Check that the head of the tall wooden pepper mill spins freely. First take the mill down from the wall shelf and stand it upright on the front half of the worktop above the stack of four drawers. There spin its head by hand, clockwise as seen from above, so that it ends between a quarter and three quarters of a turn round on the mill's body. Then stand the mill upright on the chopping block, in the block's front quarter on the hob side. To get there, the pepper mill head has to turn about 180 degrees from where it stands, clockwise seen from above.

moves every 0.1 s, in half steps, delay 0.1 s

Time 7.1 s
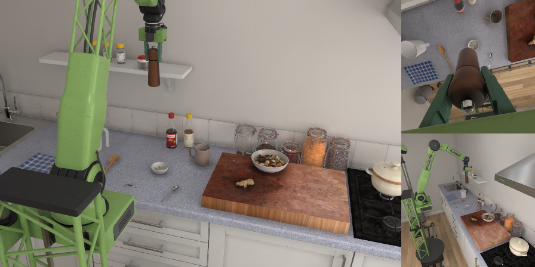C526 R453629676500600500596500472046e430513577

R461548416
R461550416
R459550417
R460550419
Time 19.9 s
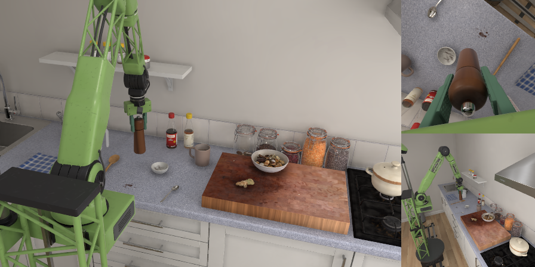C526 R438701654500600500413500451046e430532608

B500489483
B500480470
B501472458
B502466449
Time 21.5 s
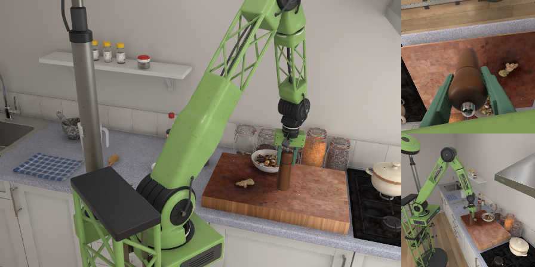C526 R594701583500600500401500515046e556531553

B507491483
hold
hold
hold
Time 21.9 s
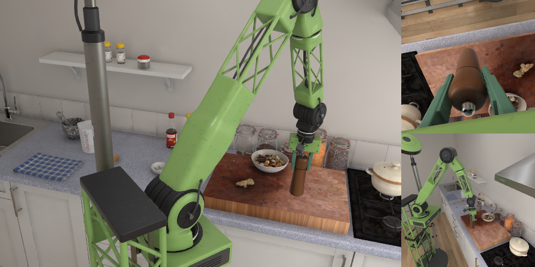C526 R603701576500600500402500520046e567531546

hold
hold
hold
R508502505
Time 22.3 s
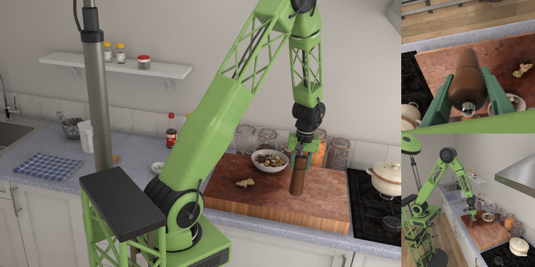C526 R602701576500600500402500519046e566531546

R519506512
R537512521
R553516530
R567522539
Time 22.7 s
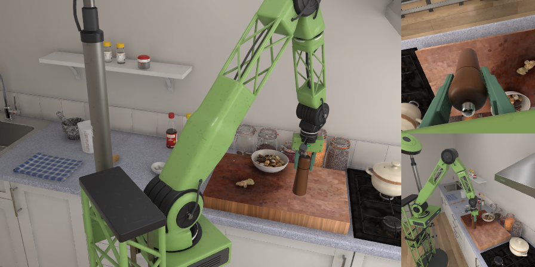C526 R610703581500600500402500519046e571536549

R576526545
R570534541
R557540533
R538546522
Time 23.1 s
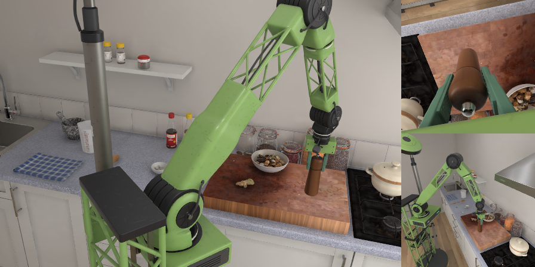C526 R623710589500600500402500519046e579543553

R522548513
R508542505
R503534503
R500524500
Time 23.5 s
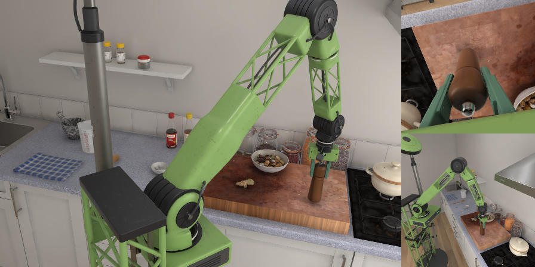C526 R628719591500600500402500519046e586552558

R500516500
hold
hold
R500502500
R500500500500500500518
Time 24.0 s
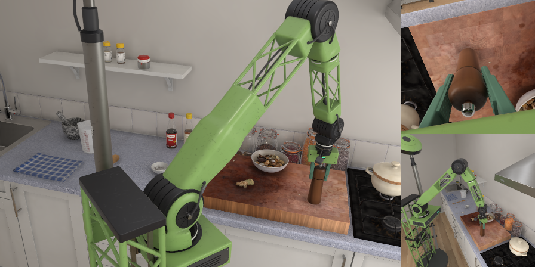C526 R628722591500600500402500519046e587555560

hold
hold
hold
R500498500500500500505
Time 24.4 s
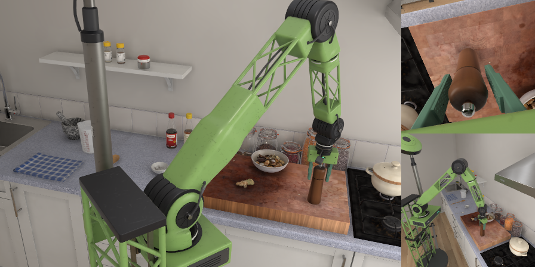C526 R628722591500600500402500519064e587555560

R500490500
R500480500500500500506
R498464501
R498450501500500500506
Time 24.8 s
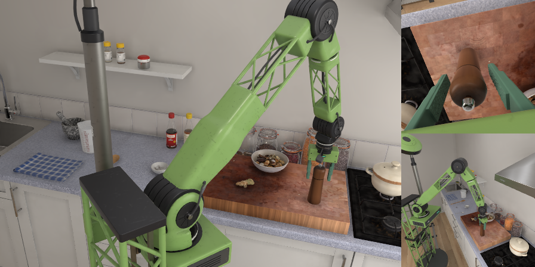C526 R628719591500600500402500519075e586553559

R500430500
R499416498500500500505
R499410498
R497412497500500500506
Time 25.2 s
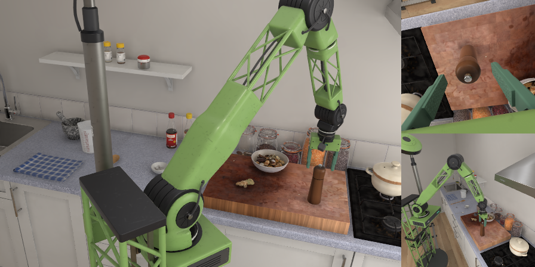C526 R628705591500600500402500519086e579543553

R491422493
R486434490500500500506
R486446490
R488460491499500503505
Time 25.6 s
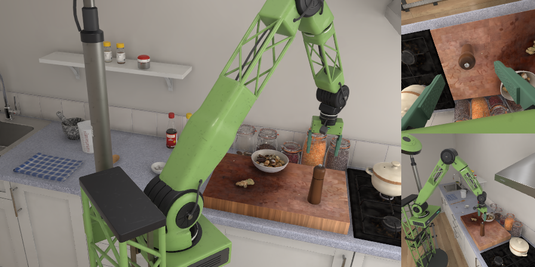C526 R626687590501600500402501519098e569533545

R491472493
R494484496
R497492497
hold
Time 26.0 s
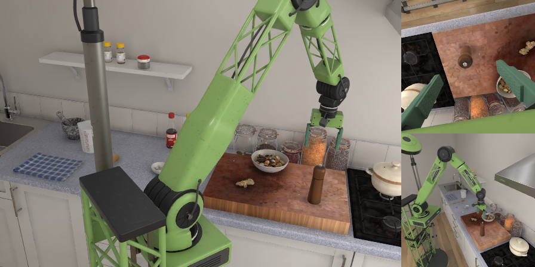C526 R624681588500600500402500519103e565529542

hold
hold
hold
hold
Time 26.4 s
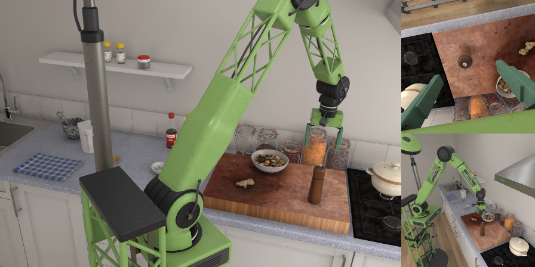C526 R624680588500600500402500519103e565529542

hold
hold
hold
hold
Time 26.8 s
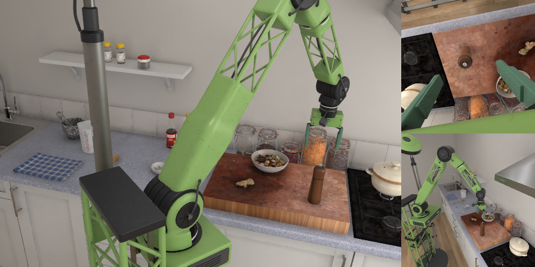C526 R624680588500600500402500519103e565529542

done
